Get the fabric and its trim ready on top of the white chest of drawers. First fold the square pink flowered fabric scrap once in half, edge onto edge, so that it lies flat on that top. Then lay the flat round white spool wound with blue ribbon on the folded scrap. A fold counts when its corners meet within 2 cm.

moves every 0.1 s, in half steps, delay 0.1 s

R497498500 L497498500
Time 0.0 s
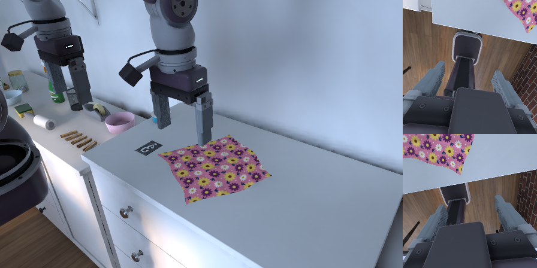C531 R488574372499600499577500436094e453462349 L425566405499600500577501436094e379458396

R499508512
R502526527
R505548549
R508566569
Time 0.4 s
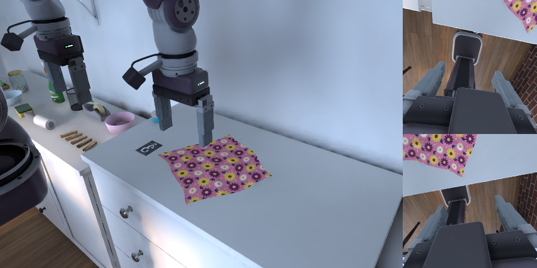C531 R488580377499600499577500436094e457466354 L425566404499600500577501436094e379458396

R511578581
R512584587
R511584588504498498500
R511584588
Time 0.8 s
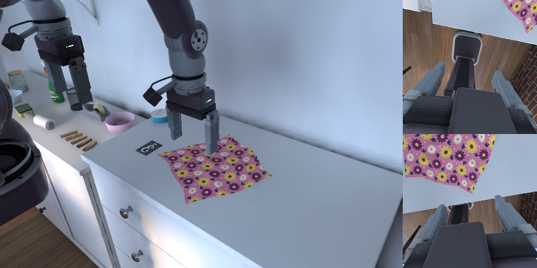C531 R491595393499600498577500436094e464476367 L425566405499600500577501436094e379458396

R509576587
R510566586
R510552576
R507538560
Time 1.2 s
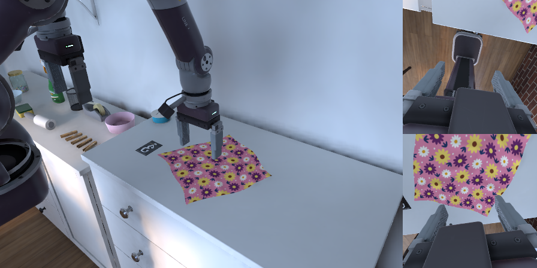C531 R495611412499600499578500437094e470496383 L425566405499600500577501436094e379458396

R504520538
R501506516
hold
hold
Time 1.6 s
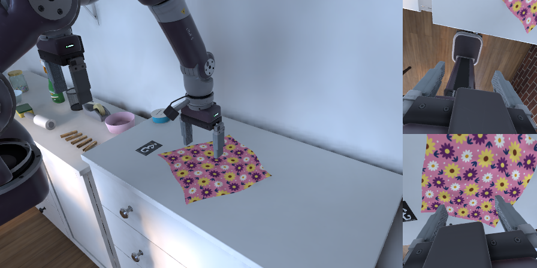C531 R495614417500600500578500437094e470500386 L425566405499600500577501436094e379458396

hold
L498500499
hold
hold
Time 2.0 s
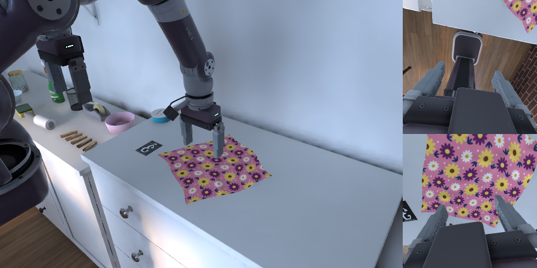C531 R495614417500600500578500437094e470500386 L425566405499600500577501436094e379458396

R497496498
hold
hold
hold
R500526500
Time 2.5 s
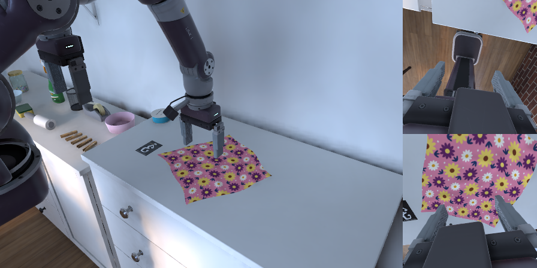C531 R495614417500600500578500437094e470500386 L425566405499600500577501436094e379458396

R500552500
R501560498
R501552498
R500544497
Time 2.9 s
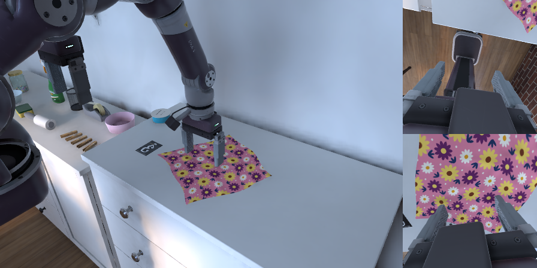C531 R496623417500600500578500437094e472509388 L425566405499600500577501436094e379458396

R498534499
R498518499
hold
R497504498500500500500
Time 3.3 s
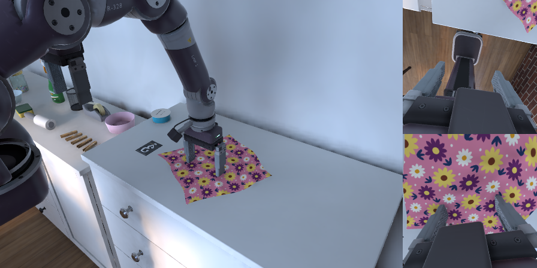C531 R496629417500600500578500437094e473513389 L425566404499600500577501436094e379458396

hold
hold
R490504493500492500500
R482504487500480500500 L500500500500502500494
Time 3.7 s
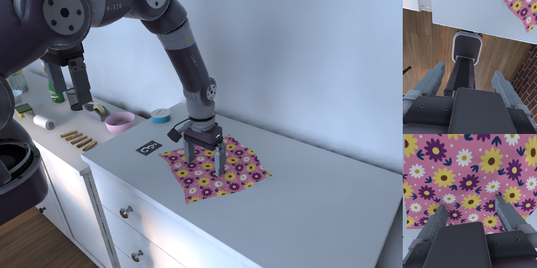C531 R496629417500600500578500437094e473512389 L425566405499600500577501436094e379458396

R477504480500472500500 L512512507500514500500
R475504476500470500500 L528528516500530500490
R478504479500472500500 L547546528500550500500
R483500482497476500500 L562556534501562498489
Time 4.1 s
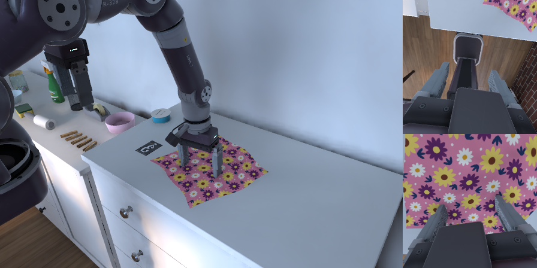C531 R492629414500600501588500453094e472510388 L429570407499600500566501425078e387462398

R494482485497486500500 L568564539501570498500
R504460485500490500490 L568566539501572498489
R517452480500472500486 L568566539500574497500
R528460473500450500477 L568566539501574496489
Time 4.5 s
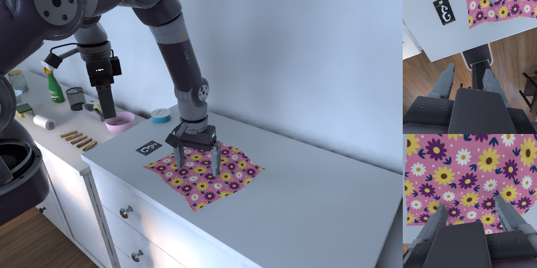C531 R492625412500600500592500462088e471506387 L442582414498600500529500404056e400470403

R537470468498436499500 L568566539501574496500
R544476465498432499486 L570568540502574497489
R546478462498430499500 L571566541501574498500
R546478462498432499486 L571566541501572498496
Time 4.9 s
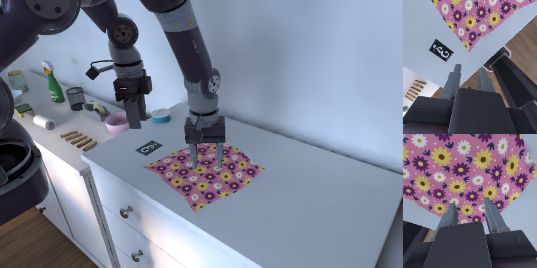C531 R500618404500600500600500509051e476500379 L458598423499600500470499405034e417490410

R545478461498432499500 L573562543501566496500
R541478463498436499493 L570556540501560496500
R533482470500446500500 L559544535501546496500
R524486478500460500500 L545532527501532496500
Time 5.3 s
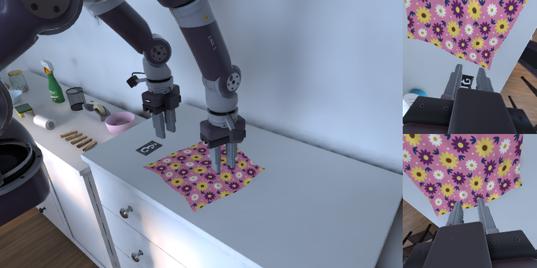C531 R510614397500600500585500553030e480498373 L473610432499600499431499428030e425509415

R512490487498478499500 L525516517502518497500
L508504506501506498500
hold
hold
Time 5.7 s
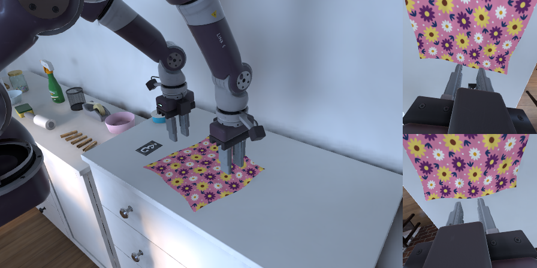C531 R513613394500600500576500565030e481498372 L478614435499600500424499435030e426514416

hold
hold
L496496499
R496498499
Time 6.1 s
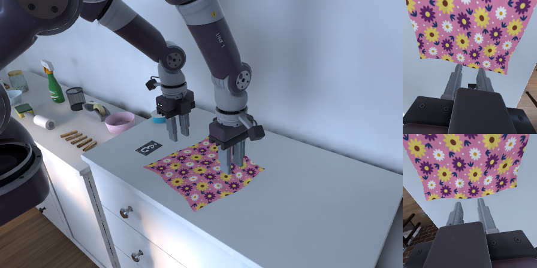C531 R513613394500600500577500564030e481498372 L478613435500600500424500435030e426514416

hold
hold
hold
R496526499 L495526504500502500500
R494552498501502498500 L495552506
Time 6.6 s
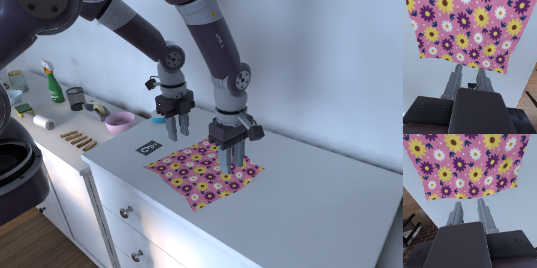C531 R512613394500600500577500564030e482499372 L478613435500600500424500435030e426515416

R494564498 L497562508
R494556498 L497554508501502498500
R494544498 L495546504
R496532499 L496534499
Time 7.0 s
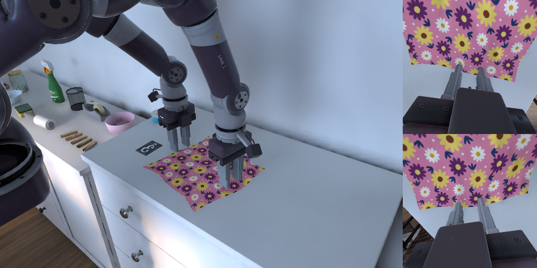C531 R512626394500600500577500564030e484508374 L478626436500600500423500437030e428525418

R496518499 L497518498
hold
hold
hold
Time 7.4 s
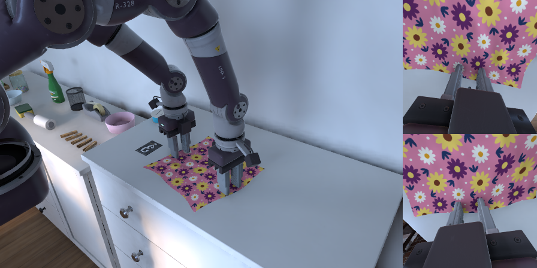C531 R512629394500600500577500564030e485510375 L478629436500600500423500437030e428527418

R497502500500500500492 L496502502500500500490
R497502500500500500490 L496502502500500500490
R497502500500500500490 L497502500500500500490
R498504499500500500490 L498504499500500500490
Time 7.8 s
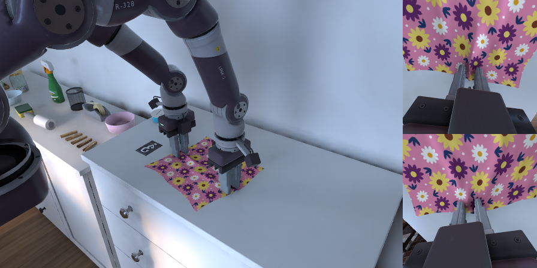C531 R511629394500600500577500564013e485510375 L478629436500600500423500437020e428527418

R498502499500500500493 L498502499500500500491
R498502499501500498495 L496502499498500499495
R498500499 L497500500498500499495
R497500500500500500495
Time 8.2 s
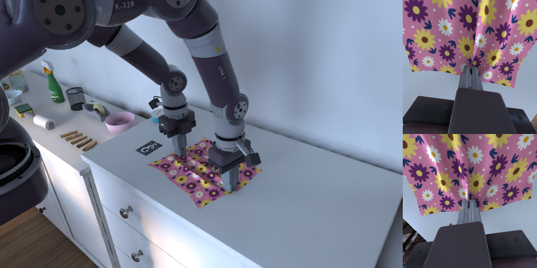C531 R512629394500600500577500564002e485510375 L478629436500600500423500437002e428527418

hold
hold
hold
R494476495 L492476494
R490450490 L487450488500498500500
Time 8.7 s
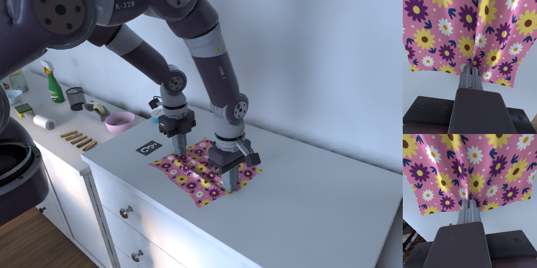C531 R512629394500600500577500564001e485510375 L478629436500600500423500437002e428527418

R484424485500498500500 L482422481
R478412479 L475412473500498500500
R472410471500496500500 L468408466500496500500
R467416465499494502500 L460416457500494503500
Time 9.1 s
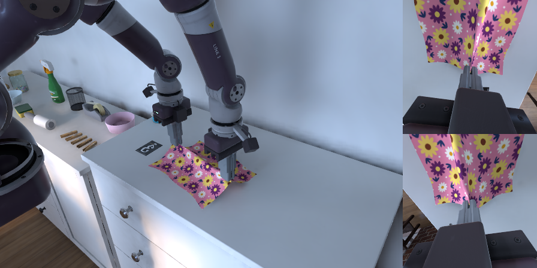C531 R509613391501600501576499565001e479493369 L474614432501600500424501435002e424507414

R461426458499492502500 L453424449500494503500
R456436452499492502500 L445436443499492502500
R453452447497492500500 L441452435499492502500
R448466443497492500500 L435466431499490502500
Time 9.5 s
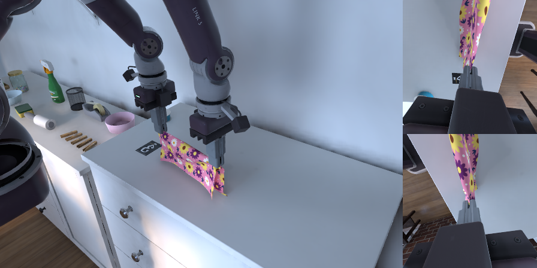C531 R502601383500600501573499568001e473482363 L466601423501600500427501432002e419493409

R446482439499490502500 L433480427499490502500
R444490438499490502500 L431490425499490502500
R444496438499490502500e488476476 L431498425499490502500e484482475
R446496442498490499500 L432498428499490502500
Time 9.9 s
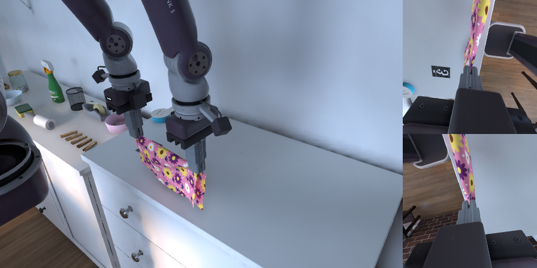C531 R490596370500600501568499573001e467474355 L452596407501600501432501427002e411481399

R455498451498492499500 L441496438499492502500
R465498463499494502500 L455498453499494502500
R480498480 L474498475
hold
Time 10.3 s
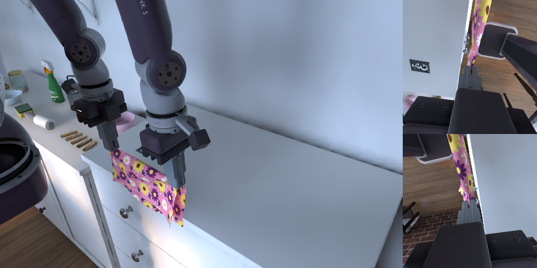C531 R482596360500600501564500577001e465471352 L441596395500600500436501423002e408477393

hold
hold
hold
hold
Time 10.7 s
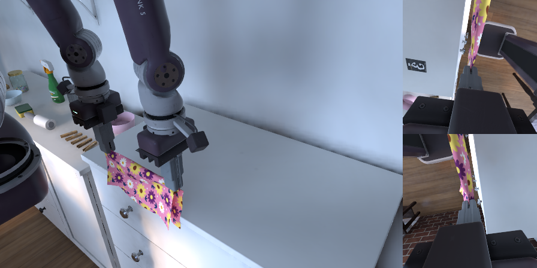C531 R482596360499600500564500577001e465471352 L441596395500600500436500423002e408477393

hold
hold
hold
hold
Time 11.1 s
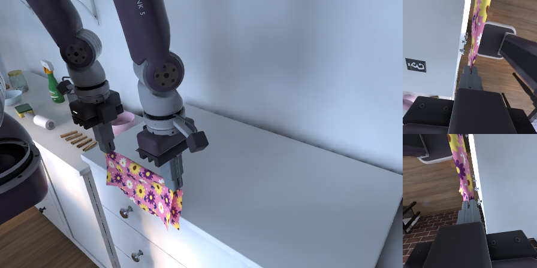C531 R482596360499600500564500577001e465471352 L441596395500600500436500423002e408477393

hold
hold
hold
hold
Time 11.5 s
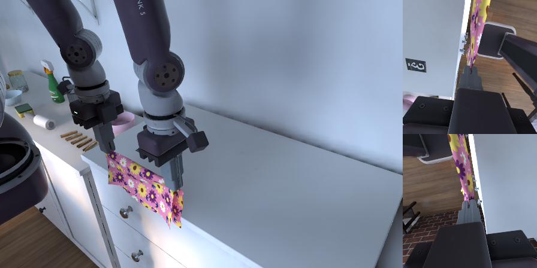C531 R482596360499600500564500577001e465471352 L441596395500600500436500423002e408477393

hold
hold
R497502498 L496504499
R495522496 L494524498
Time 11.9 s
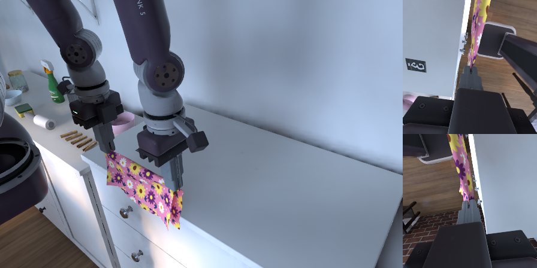C531 R482596360499600500564500577001e465471352 L441596395500600500436500423002e408477393

R494546495 L494548495
R495568496500500497500 L495568496
R500576503 L500576503
R516568522 L516568522
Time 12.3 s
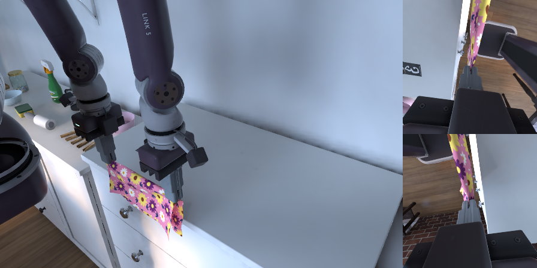C531 R481605359499600500564500577001e472479355 L441605394500600500436500423002e413484393

R531554541 L530554543
R541538556 L542538557
R547524563 L547528563
R549514565 L549518565
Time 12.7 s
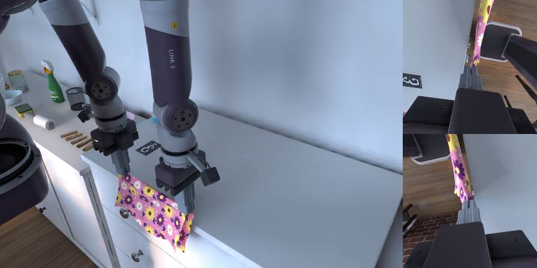C531 R488618368500600500564500577001e480492364 L448618403499600499436499423002e421498400

R550512563 L550512563
R550510563 L550510563
R549508565 L552508564
R549508565 L552508564
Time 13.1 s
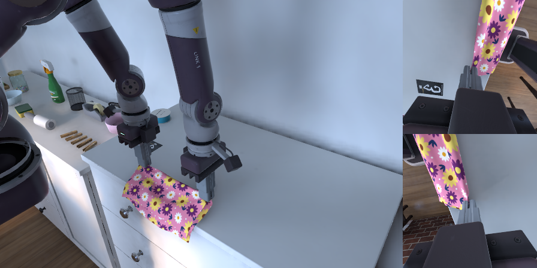C531 R500621381500600499564500577001e481498370 L459621416499600499436499423002e424505408

R547508561 L549508562
R540506553 L542508554
R533504543503500500526 L535504544501500498525
R519502527 L521502528
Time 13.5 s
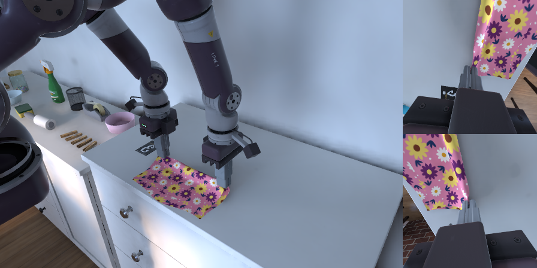C531 R509623393500600499564501576003e483505374 L469623428499600499436499423003e426514414

R509500514 L511498516501500498511
R506490509 L507490510
R507478510 L509478512
R506458512 L506460509
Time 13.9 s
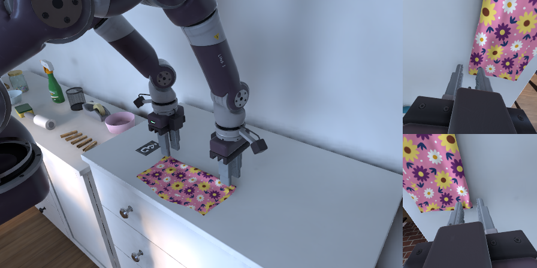C531 R512623396500600500564500576027e483506375 L472623431499600500436499423028e426515415

R502444507 L501444506
R499442502 L499442502
R497452500 L497452500
R499472502 L499472502
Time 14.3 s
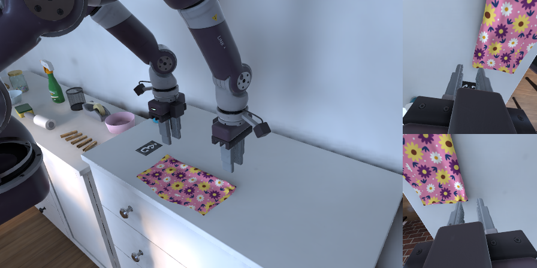C531 R513612398500600501564499576027e481497373 L473612433500600500436500423028e424507415

hold
hold
hold
R503492472500502500500 L491498518500484497507
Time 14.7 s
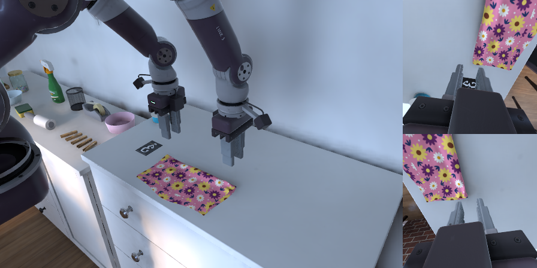C531 R514610398500600500564500576027e480497373 L473610433500600500436500423028e424507415

R512484441502508501500 L484498538501468496520
R522478411503514502500 L479500562499450494500
R529476392502516504500 L475502579500438493513
R535472381502518504500 L474504588500430493500
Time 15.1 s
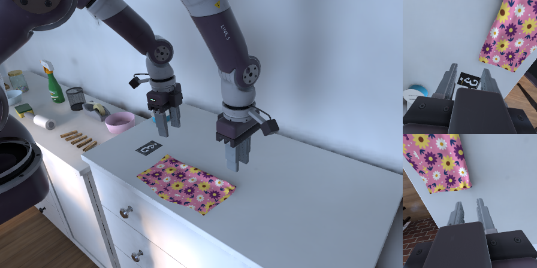C531 R516608388499600502568499573027e483493366 L471610440502600500453501412048e422507420

R535472378503518502500 L471502591500428493514
R532472379502518501500 L471502591500430493500
R530474385500518503500 L471502591502430491513
R524478408500514503500 L470504590502428491500
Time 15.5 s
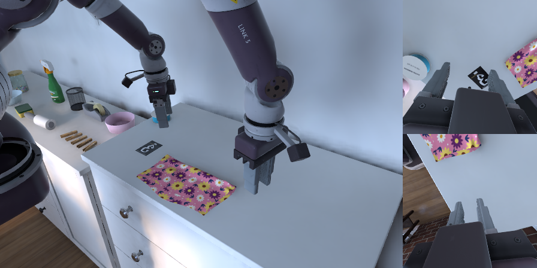C531 R525602361497600505578499563027e487488345 L465611461507600503508502400087e416509432

R518484433500510503500 L470508590500430493506
R508490463 L472514594502436494500
L471524591501442496500
L474528578501456496500
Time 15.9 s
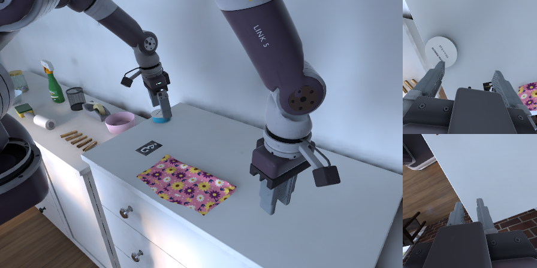C531 R528599349496600506582500558027e488487339 L460614480510599507555501416094e412516442

L478526559501470496500
L489514532502486497500
hold
L498496499
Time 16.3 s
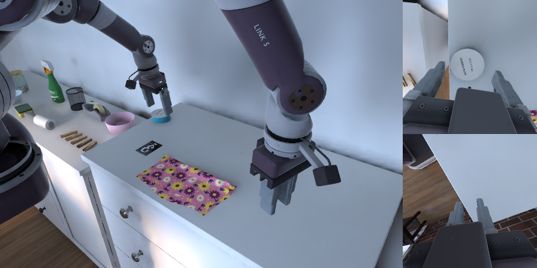C531 R528599349496600506582500558027e488487339 L457619491510599509570499428094e410522445

R498498499
L497502500
L498516503
L498530506
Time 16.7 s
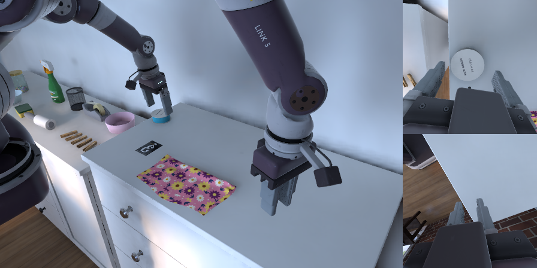C531 R528599349496600506582500558027e488487339 L457619491510599510569500428094e410523446

L496538505
L496534505
L496520505
L496506502
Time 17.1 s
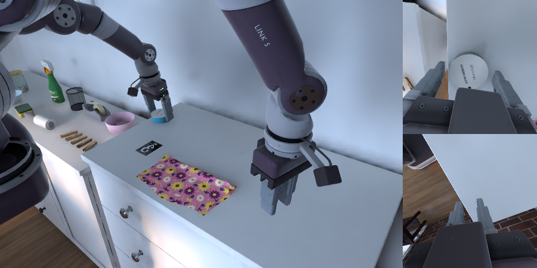C531 R528599349496600506582500558027e488487339 L457626492510599509569500428094e410530446

hold
L497498498500500500468
hold
hold
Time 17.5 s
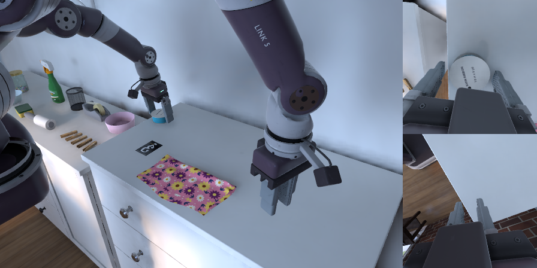C531 R528599349496600506582500558027e488487339 L457627492510599510569500428073e410530446

hold
hold
hold
L498472493
L502448484500500500490
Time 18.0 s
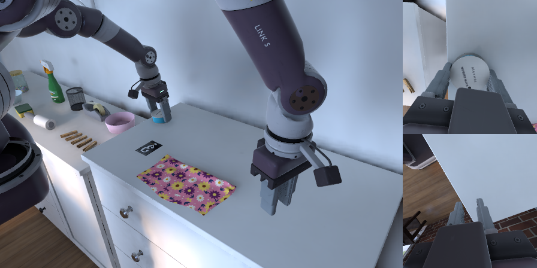C531 R528599349496600506582500558027e488487339 L457625492510599510569500428069e410529446

L511440456
L518450426500498500500
L524468405
L528486396
